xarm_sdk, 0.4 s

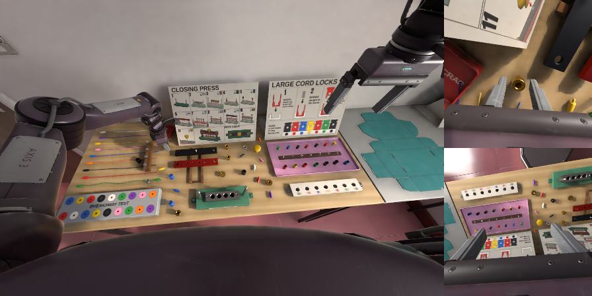R 398 -323 445, 0 0 -100, 0 100 0, 110. L 595 275 28, 0 -1 -100, -95 -31 0, 39. Base. Head -2 56. Camera 127 -3 695, 55 -2 -83, -3 -100 0
right.set_servo_cartesian([397.8, -323.0, 445.2, 179.9, -0.1, 180.0])
right.set_gripper_position(850)
left.set_servo_cartesian([594.7, 274.5, 28.3, 179.8, -0.3, -71.9])
left.set_gripper_position(301)
base.move(0.0, 0.0, 0.0)
head.move(-1.6, 56.2)

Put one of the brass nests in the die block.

right.set_servo_cartesian([397.5, -322.9, 445.4, 179.9, -0.1, 180.0])
left.set_servo_cartesian([594.2, 274.6, 28.6, 179.9, -0.3, -71.9])
left.set_gripper_position(0)
base.move(0.0, -0.1, 0.0)
head.move(-1.7, 56.2)
